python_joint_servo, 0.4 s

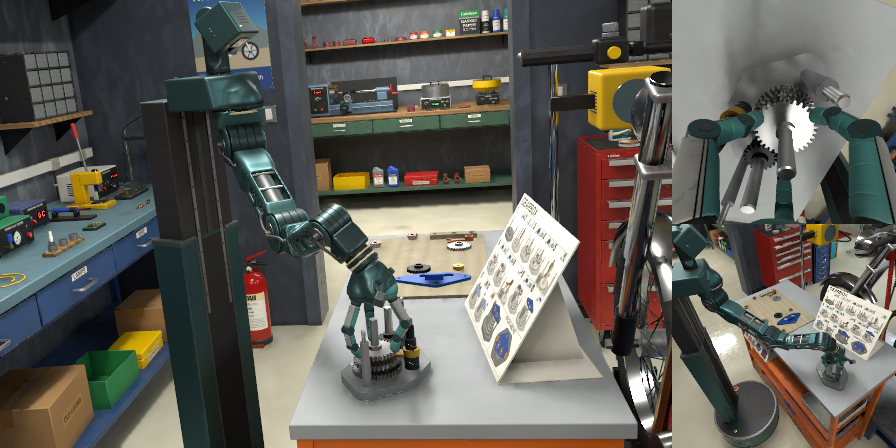R joints 35 55 57 27 -81 140, 608 -305 76, 0 0 -100, -99 -15 0, 63, tips 0 -36 151, 36 21 152, -37 21 152. Torso joints 658. Base. Camera 1264 -1414 633, -53 81 -24, 85 53 -9
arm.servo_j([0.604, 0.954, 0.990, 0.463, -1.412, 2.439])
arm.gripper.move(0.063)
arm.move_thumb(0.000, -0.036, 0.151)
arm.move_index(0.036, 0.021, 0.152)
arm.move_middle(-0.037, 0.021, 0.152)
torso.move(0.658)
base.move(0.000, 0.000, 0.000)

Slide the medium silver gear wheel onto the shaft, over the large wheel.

arm.servo_j([0.604, 0.985, 1.025, 0.459, -1.473, 2.469])
arm.gripper.move(0.075)
arm.move_thumb(0.000, -0.047, 0.153)
arm.move_index(0.039, 0.023, 0.152)
arm.move_middle(-0.039, 0.022, 0.152)
